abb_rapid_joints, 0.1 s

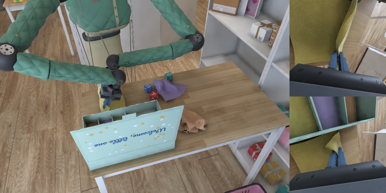R joints 80 37 -118 117 -112 91 96, 558 -199 44, -7 -45 -89, -14 -88 46, 5. L joints 54 23 -97 121 50 -63 91, 418 -171 46, -7 -45 -89, -14 -88 45, 7. Torso joints 836. Base. Camera 1492 -335 962, -67 28 -68, 42 91 -4
T_ROB_R: MoveAbsJ [79.7,37.2,-118.3,116.6,-112.4,91.0,95.8], vmax, fine, tool0;
T_ROB_R: g_MoveTo 4.8;
T_ROB_L: MoveAbsJ [53.8,23.0,-96.8,120.7,49.9,-63.1,91.0], vmax, fine, tool0;
T_ROB_L: g_MoveTo 7.0;
Set_torso [836.2];
Set_base [0.0,0.0,0.0];

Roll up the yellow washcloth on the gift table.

T_ROB_R: MoveAbsJ [79.9,37.0,-118.8,116.5,-112.2,92.1,95.9], vmax, fine, tool0;
T_ROB_R: g_MoveTo 0.0;
T_ROB_L: MoveAbsJ [53.3,23.0,-96.5,120.5,49.8,-61.8,90.6], vmax, fine, tool0;
T_ROB_L: g_MoveTo 4.0;
Set_base [0.0,-0.1,0.0];
